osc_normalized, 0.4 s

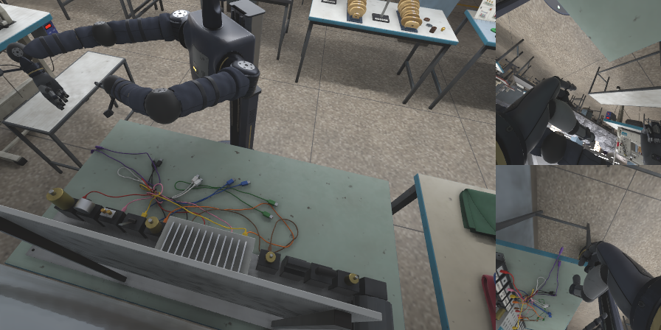R 656 -243 154, -24 91 -34, 9 -33 -94, 10, tips 18 29 107, 18 65 108, 6 43 74, -10 41 66, -22 40 59. L 454 -183 193, 32 -92 -21, 67 6 74, 72, tips 15 12 123, 15 -105 124, 6 -43 74, -10 -40 66, -21 -39 60. Base. Camera 520 810 862, -38 -43 -82, -80 60 5

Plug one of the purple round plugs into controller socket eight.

[0.000, 0.000, 0.000, 0.000, 0.000, 0.000, 0.78, 0.000, 0.000, 0.000, 0.000, 0.000, 0.000, 0.000, 0.000, 0.000, 0.000, 0.000, 0.000, 0.000, 0.000, 0.000, 0.042, 0.249, -0.303, 0.549, -0.860, -0.846, -0.49, 0.000, 0.000, 0.000, 0.000, 0.000, 0.000, 0.000, 0.000, 0.000, 0.000, 0.000, 0.000, 0.000, 0.000, 0.000, 0.000, 0.000, 0.000]
